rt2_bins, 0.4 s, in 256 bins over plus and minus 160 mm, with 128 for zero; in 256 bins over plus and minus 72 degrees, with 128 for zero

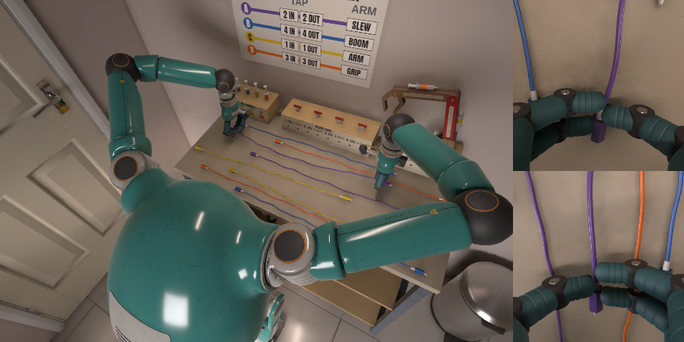R 496 -318 37, 1 0 -100, 100 4 1, 1, tips 0 -11 129, 12 6 130, -12 8 131. L 492 223 35, 0 0 -100, -100 4 0, 0, tips 0 11 129, 12 -3 129, -12 -11 130. Base. Camera -105 -336 826, 47 39 -79, 51 -85 -12

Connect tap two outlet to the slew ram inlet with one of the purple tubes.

0 136 100 147 127 127 179 255 128 129 127 128 128 128 128 128 128 137 54 147 129 127 77 255 128 128 128 128 128 128 128 128 128 128 128 128
